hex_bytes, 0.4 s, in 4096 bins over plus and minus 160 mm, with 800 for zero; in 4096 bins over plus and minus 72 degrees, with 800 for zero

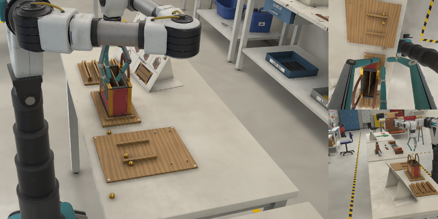R -139 673 1275, -1 100 1, -100 -1 7, 27, tips 0 -20 199, 17 10 199, -17 10 200. Base. Camera 909, 4 53 85, 100 -8 0

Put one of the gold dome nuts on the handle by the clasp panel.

831812AB980C7FF897D93800800800800800800800800800800800800
